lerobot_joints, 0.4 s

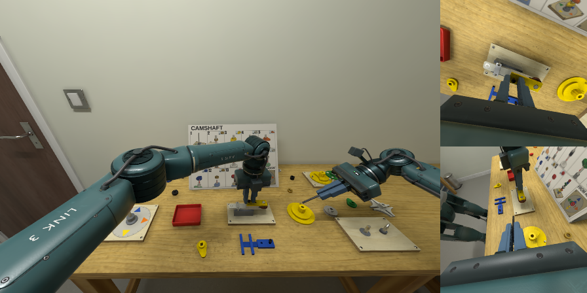R joints 59 70 -56 79 -46 86 -84, 460 -330 964, -1 82 -58, 100 0 -1, 4. L joints 91 -12 -97 52 -85 85 72, 500 -110 903, 0 1 -100, 15 -99 -1, 17. Torso joints 355. Base. Camera 121 -1 1312, 89 -1 -46, -1 -100 0
{"right_j1.pos": 58.7, "right_j2.pos": 69.7, "right_j3.pos": -56.0, "right_j4.pos": 79.4, "right_j5.pos": -46.4, "right_j6.pos": 86.5, "right_j7.pos": -84.2, "right_grip.pos": 4, "left_j1.pos": 91.3, "left_j2.pos": -11.6, "left_j3.pos": -97.0, "left_j4.pos": 52.3, "left_j5.pos": -84.6, "left_j6.pos": 85.5, "left_j7.pos": 72.0, "left_grip.pos": 15, "t1.pos": 354.9, "forward.pos": 0.0, "left.pos": 0.0, "turn_left.pos": 0.0}

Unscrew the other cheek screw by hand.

{"right_j1.pos": 58.7, "right_j2.pos": 69.7, "right_j3.pos": -56.0, "right_j4.pos": 79.4, "right_j5.pos": -46.4, "right_j6.pos": 86.5, "right_j7.pos": -84.2, "right_grip.pos": 0, "left_j1.pos": 90.9, "left_j2.pos": -11.4, "left_j3.pos": -96.1, "left_j4.pos": 52.8, "left_j5.pos": -85.9, "left_j6.pos": 85.8, "left_j7.pos": 17.4, "left_grip.pos": 15, "t1.pos": 354.9, "forward.pos": -0.2, "left.pos": 0.0, "turn_left.pos": 0.0}
